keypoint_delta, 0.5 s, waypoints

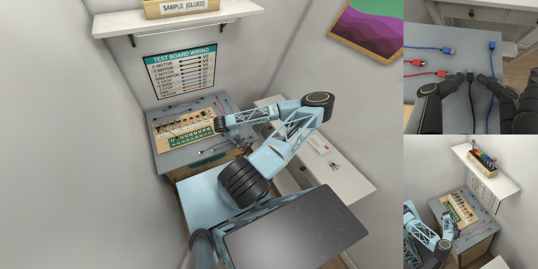R 269 876 557, 56 79 24, 40 -1 -92, 26, tips 0 -26 176, 30 125 157, 0 24 178, -30 125 157. Base. Camera 901, 0 84 54, 100 0 0

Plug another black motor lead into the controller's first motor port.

R477520494543461506536462513t500501500i500499501m500500500r500500500 B500500500
